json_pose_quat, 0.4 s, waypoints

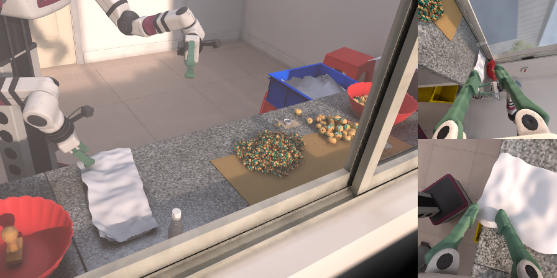R 366 -353 774, 20 44 -88, 69 -70 -19, 34. L 576 -59 949, 22 -95 -21, 5 -20 98, 30. Camera 845 -1125 1433, -15 82 -56, 97 23 8
{"right": {"position": [0.366, -0.353, 0.774], "rotation": [0.174, -0.904, -0.348, -0.180], "gripper": 0.034}, "left": {"position": [0.576, -0.059, 0.949], "rotation": [0.626, 0.772, 0.089, 0.072], "gripper": 0.030}}

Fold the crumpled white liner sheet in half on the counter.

{"right": {"position": [0.363, -0.351, 0.802], "rotation": [0.156, -0.901, -0.357, -0.189], "gripper": 0.023}}
